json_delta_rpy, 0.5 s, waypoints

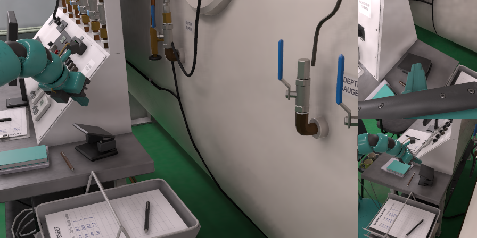R 567 83 173, 49 53 -69, 74 -67 1, 0. Camera 420 -1136 542, 30 89 -34, 94 -33 -5

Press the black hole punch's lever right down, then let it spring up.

{"arm": {"position": {"x": -9.7, "y": 26.1, "z": -28.6}, "rotation": {"roll": -0.2, "pitch": 0.4, "yaw": -0.2}, "grip": 0.01}}
